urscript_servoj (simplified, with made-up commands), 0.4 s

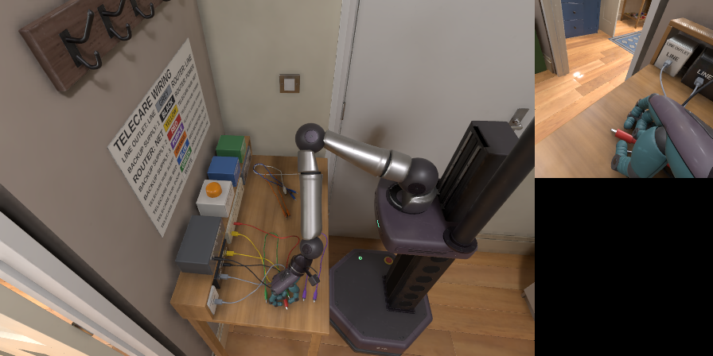R joints 12 77 49 111 26 -34 -49, 449 313 798, -13 34 -93, 93 35 0, 9, tips 17 30 107, 18 64 107, 6 43 74, -10 41 66, -22 39 59. Torso joints 728. Base. Camera 394 685 1845, 14 -67 -73, -99 -13 -6
servoj([0.2031, 1.3441, 0.8619, 1.9356, 0.4454, -0.5987, -0.8494])
rq_move(231)
set_thumb([0.017, 0.030, 0.107])
set_index([0.018, 0.064, 0.107])
set_middle([0.006, 0.043, 0.074])
set_ring([-0.010, 0.041, 0.066])
set_little([-0.022, 0.039, 0.059])
set_torso([0.728])
set_base([0.000, 0.000, 0.0000])

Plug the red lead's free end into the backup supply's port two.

servoj([0.2083, 1.3454, 0.8598, 1.9345, 0.4408, -0.5943, -0.8497])
rq_move(253)
set_thumb([0.017, 0.035, 0.107])
set_index([0.018, 0.057, 0.108])
set_ring([-0.010, 0.040, 0.066])
set_little([-0.021, 0.039, 0.059])
set_base([0.000, 0.000, 0.0002])
